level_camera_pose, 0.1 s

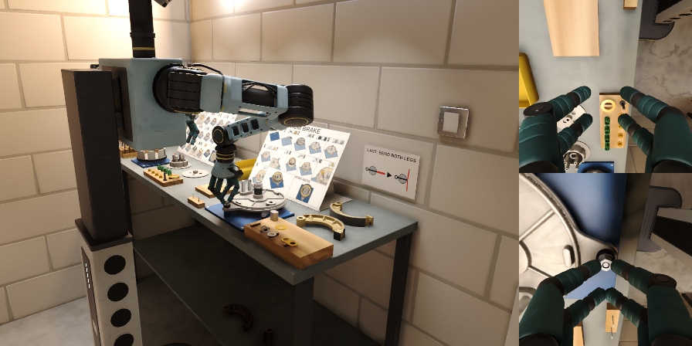R -120 455 1226, -6 99 8, -77 0 -64, 9, tips 18 -12 131, 19 13 131, -19 6 129, -19 -7 128. L -300 327 1526, -1 100 0, -81 0 -59, 32, tips 19 24 131, 19 -24 131, -19 -24 131, -19 23 131. Base. Camera 527, 0 29 96, 100 0 0
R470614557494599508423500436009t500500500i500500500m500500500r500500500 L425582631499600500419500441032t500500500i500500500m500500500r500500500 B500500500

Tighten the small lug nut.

R473614558500599510400500500000t500506498i500490496m500497499r500503499 Lt500501500m500499500r500501500
